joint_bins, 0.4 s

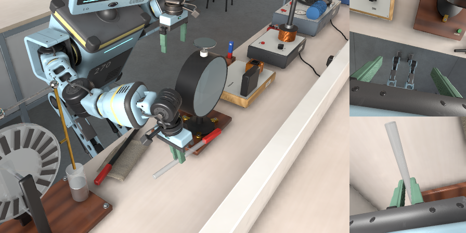R joints 122 27 -69 43 82 -97 114, 702 -304 71, 12 15 -98, -98 15 -9, 13. L joints 155 17 -87 90 123 -102 78, 431 36 240, 0 0 -100, 0 -100 0, 110. Torso joints 354. Camera 1143 -936 820, -47 64 -61, 81 59 1

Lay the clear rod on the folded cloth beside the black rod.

117 186 134 203 151 113 95 0 128 128 128 128 128 128 128 255 128
